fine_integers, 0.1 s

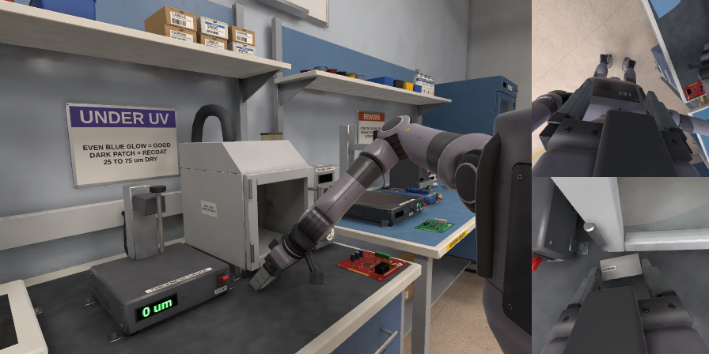R 393 -553 18, 53 -39 -75, -59 -81 0, 74. L 279 -2 505, 0 0 -100, 0 -100 0, 94. Camera 368 177 365, 3 -99 -12, -100 -2 -3
39300,-55295,1825,26166,-8514,9860,7393,27916,-163,50494,31384,37,24,9400

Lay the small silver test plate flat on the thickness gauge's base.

39182,-55110,2326,26220,-8517,9883,6091,27968,-212,50484,31389,37,16,9400
